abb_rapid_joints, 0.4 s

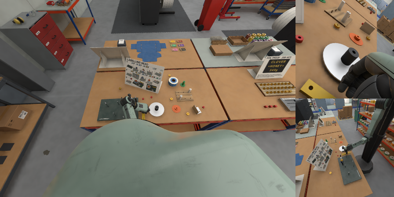R joints 6 5 88 -36 -103 103, 461 -164 43, 0 0 -100, -40 -91 0, 33, tips 20 30 148, 31 82 149, 8 82 149, -13 48 78. Torso joints 840. Base. Head -26 59. Camera 91 -30 943, 45 -23 -86, -45 -89 0
MoveAbsJ [6.1,4.8,88.2,-35.9,-103.0,102.6], vmax, fine, tool0;
g_MoveTo 32.9;
Set_thumb [20.1,29.9,148.0];
Set_index [30.7,81.8,149.4];
Set_middle [8.2,82.1,149.1];
Set_ring [-13.4,48.5,78.3];
Set_torso [839.5];
Set_base [0.0,0.0,0.0];
Set_head [-26.5,59.5];

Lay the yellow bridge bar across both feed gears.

MoveAbsJ [6.1,5.2,86.7,-35.7,-102.6,104.1], vmax, fine, tool0;
g_MoveTo 37.8;
Set_thumb [19.4,27.9,148.5];
Set_index [30.5,85.0,149.6];
Set_middle [8.2,85.2,149.7];
Set_ring [-13.4,48.4,79.3];
